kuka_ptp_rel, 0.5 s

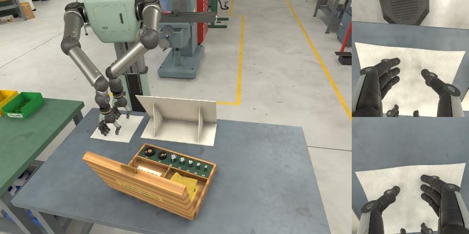R joints 78 -7 -125 48 -57 12 -106, 581 0 28, -1 -2 -100, -19 -98 2, 44, tips 0 -32 145, 23 31 147, 0 30 147, -23 31 147. L joints 82 9 -125 94 -53 -9 72, 429 31 30, -1 -2 -100, 19 98 -2, 46, tips 0 33 145, 23 -31 146, 0 -31 146, -23 -31 146. Torso joints 908. Base. Camera 1614 489 919, -79 -8 -61, -5 100 -7

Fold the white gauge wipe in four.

R: PTP_REL {A1 -0.78, A2 -0.18, A3 0.18, A4 -1.23, A5 -0.03, A6 -0.13, A7 -0.87}
R: GRIP(44.4)
L: PTP_REL {A1 -1.33, A2 0.38, A3 1.02, A4 -0.98, A5 -0.65, A6 -0.66, A7 -1.22}
L: GRIP(45.8)
